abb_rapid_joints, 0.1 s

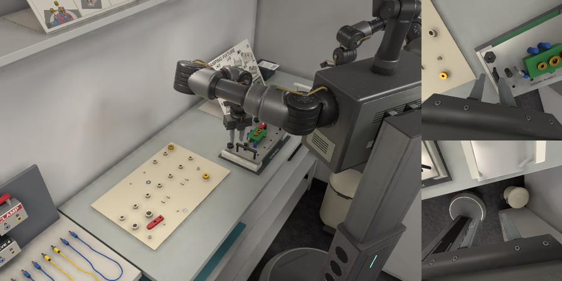R joints 107 37 -116 126 -69 2 -33, 428 -253 200, 0 0 -100, 50 -87 0, 44. L joints 93 37 -112 121 -71 -9 -17, 432 248 125, 1 0 -100, -15 -99 0, 29. Torso joints 860. Base. Camera -552 832 1043, 70 -33 -63, -43 -90 0
T_ROB_R: MoveAbsJ [107.3,37.1,-116.4,126.5,-69.4,2.0,-33.4], vmax, fine, tool0;
T_ROB_R: g_MoveTo 43.8;
T_ROB_L: MoveAbsJ [92.7,36.9,-112.1,120.6,-70.9,-8.9,-16.5], vmax, fine, tool0;
T_ROB_L: g_MoveTo 28.7;
Set_torso [860.5];
Set_base [0.0,0.0,0.0];

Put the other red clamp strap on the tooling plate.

T_ROB_R: MoveAbsJ [107.3,37.2,-116.4,126.5,-69.4,1.9,-33.4], vmax, fine, tool0;
T_ROB_L: MoveAbsJ [92.0,46.3,-113.0,124.3,-71.4,-11.0,-6.9], vmax, fine, tool0;
